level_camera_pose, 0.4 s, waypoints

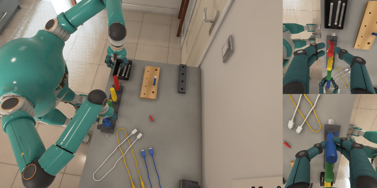R -156 833 293, 0 100 0, -100 0 2, 15, tips 0 -16 144, 12 15 145, -12 18 146. L -117 750 559, -12 99 2, 98 12 -15, 24, tips 0 21 146, 12 -20 146, -12 -21 146. Base. Camera 948, 1 89 47, 100 -2 0
R461708323500600500400500502015t500500500i500500500m500500500 L471688390488599502598512485024t500500500i500500500m500500500 B500500500

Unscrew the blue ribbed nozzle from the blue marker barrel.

R461708324500600500422500438000t500520490i500486494m500481492 L471688390488599502598512485025
